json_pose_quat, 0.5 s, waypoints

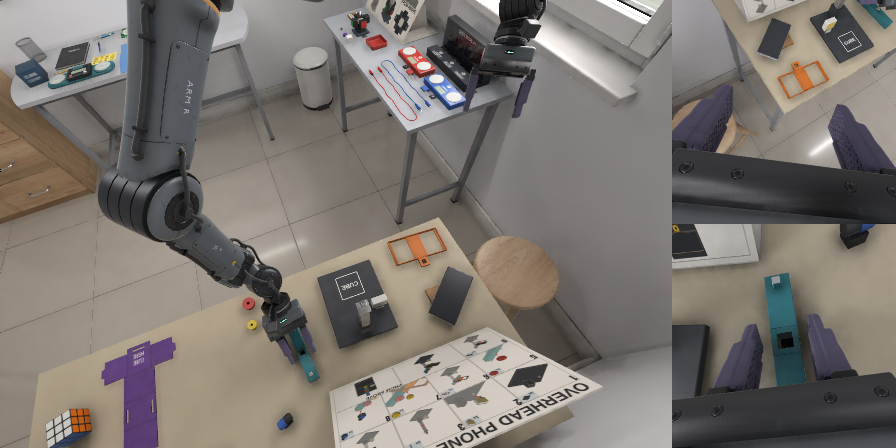R 210 -552 30, 61 -38 -69, -53 -85 0, 45. L 373 82 334, 15 -71 -69, -98 -21 0, 94. Base. Camera 407 -561 818, -34 39 -86, 85 51 -10
{"right": {"position": [0.210, -0.552, 0.030], "rotation": [0.107, 0.885, -0.253, 0.376], "gripper": 0.045}, "left": {"position": [0.373, 0.082, 0.334], "rotation": [0.248, 0.713, -0.579, 0.308], "gripper": 0.094}, "base": [0.000, 0.000, 0.000]}

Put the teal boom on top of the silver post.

{"right": {"position": [0.211, -0.552, 0.030], "gripper": 0.005}, "left": {"position": [0.374, 0.082, 0.334]}}
